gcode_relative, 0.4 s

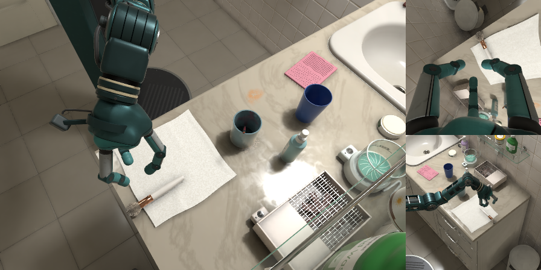R 299 -651 194, 9 -29 -95, 30 92 -25, 38, tips 0 -27 152, 24 14 152, -23 14 152. Camera 448 -810 670, -7 47 -88, 98 18 2

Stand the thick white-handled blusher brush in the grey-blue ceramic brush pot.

G91 G1 X0.0 Y-0.5 Z-35.4 A0.0 B0.0 C0.0 S38.5
